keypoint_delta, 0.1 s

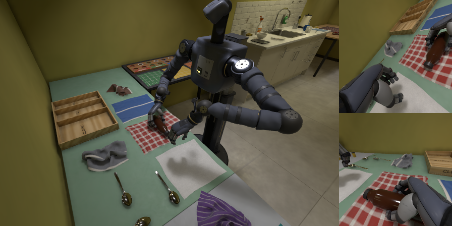R -58 699 786, 32 76 -56, -82 -7 -57, 47, tips 16 10 125, 21 73 125, 4 73 126, -12 69 122, -28 88 110. L 57 619 589, 0 100 1, 99 0 14, 36, tips 15 -22 124, 21 -72 126, 4 -72 125, -12 -72 122, -28 -75 109. Base. Camera 732, 1 61 79, 100 -2 0

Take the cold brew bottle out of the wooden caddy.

R500500500489499492511501507t501500500i500500501m499500500r500499500l500501500 L500500500505500500496500499t500501501m500500500r500500500l501501501 B500500500
